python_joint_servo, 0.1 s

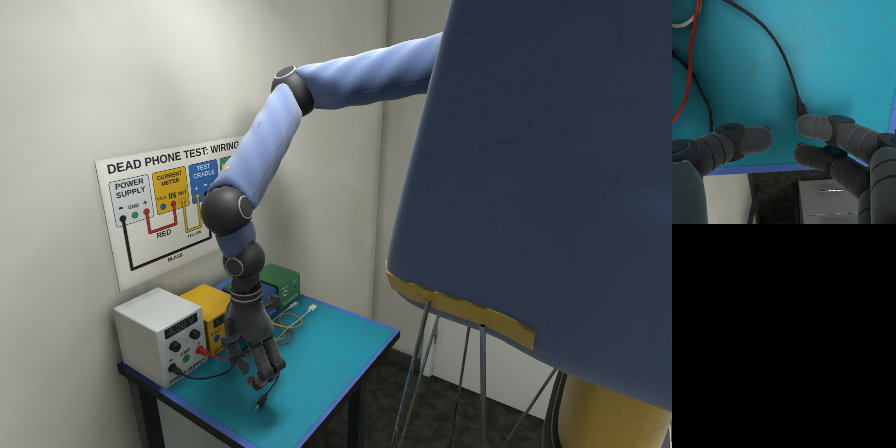R joints 82 1 -120 111 -64 -18 23, 464 145 62, 0 2 -100, -100 9 0, 20, tips 0 -22 159, 15 20 160, -15 21 160. Torso joints 914. Camera -67 614 660, 53 -77 -35, -82 -57 1
arm.servo_j([1.433, 0.014, -2.089, 1.933, -1.111, -0.314, 0.405])
arm.gripper.move(0.020)
arm.move_thumb(0.000, -0.022, 0.159)
arm.move_index(0.015, 0.020, 0.160)
arm.move_middle(-0.015, 0.021, 0.160)
torso.move(0.914)

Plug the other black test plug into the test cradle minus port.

arm.servo_j([1.430, 0.002, -2.117, 1.938, -1.100, -0.325, 0.283])
arm.move_middle(-0.015, 0.020, 0.160)
